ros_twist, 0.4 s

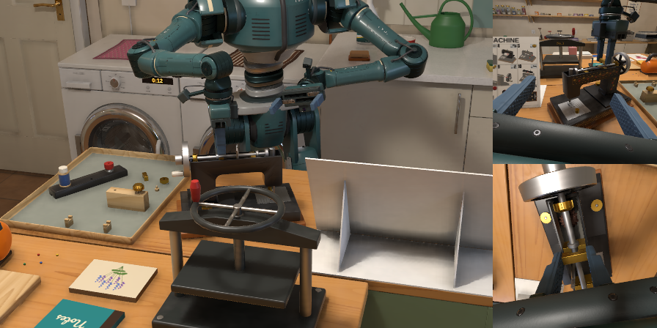R 545 -319 206, 0 0 -100, -98 20 0, 33. L 414 -74 229, 76 -64 -6, -64 -74 -21, 110. Base. Camera 2088 -742 888, -87 27 -42, 31 95 -3

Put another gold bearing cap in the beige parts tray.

right_twist: {linear: {x: -0.003, y: 0.000, z: 0.023}, angular: {x: 0.00, y: 0.00, z: 0.00}}
right_gripper: {position: 0.000}
left_twist: {linear: {x: 0.000, y: 0.000, z: 0.000}, angular: {x: 0.00, y: 0.00, z: 0.00}}
left_gripper: {position: 0.110}
cmd_vel: {linear: {x: 0.000, y: 0.000}, angular: {z: 0.000}}
